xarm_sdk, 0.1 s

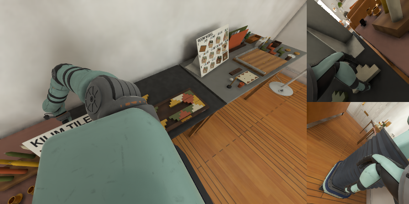R 252 -232 65, 1 0 -100, -98 22 -1, 65, tips 13 1 105, 18 78 105, 3 78 105. L -339 474 17, 0 1 -100, -18 98 1, 63, tips 13 -1 104, 17 -76 105, 4 -77 105. Base. Head 66 54. Camera 47 68 635, 19 54 -82, 91 -41 -5
right.set_servo_cartesian([251.7, -231.7, 65.0, -179.7, 0.0, -102.6])
right.set_gripper_position(683)
right.move_thumb(12.8, 0.6, 104.8)
right.move_index(17.8, 78.0, 105.3)
right.move_middle(3.3, 77.9, 105.2)
left.set_servo_cartesian([-338.8, 474.4, 17.5, 179.7, 0.2, -169.4])
left.set_gripper_position(664)
left.move_thumb(13.0, -1.3, 104.4)
left.move_index(17.3, -76.4, 105.2)
left.move_middle(3.5, -77.3, 105.4)
base.move(0.0, 0.0, 0.0)
head.move(66.0, 54.1)

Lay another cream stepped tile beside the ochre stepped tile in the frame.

right.set_servo_cartesian([252.0, -231.8, 64.9, -179.8, 0.0, -102.6])
right.set_gripper_position(680)
right.move_thumb(12.9, 0.7, 104.8)
right.move_index(17.7, 77.7, 105.2)
right.move_middle(3.3, 78.1, 105.3)
left.set_servo_cartesian([-339.6, 474.4, 14.8, 179.5, 0.1, -169.4])
left.set_gripper_position(429)
left.move_thumb(13.0, -13.6, 104.4)
left.move_index(17.3, -63.2, 105.2)
left.move_middle(3.5, -65.0, 105.4)
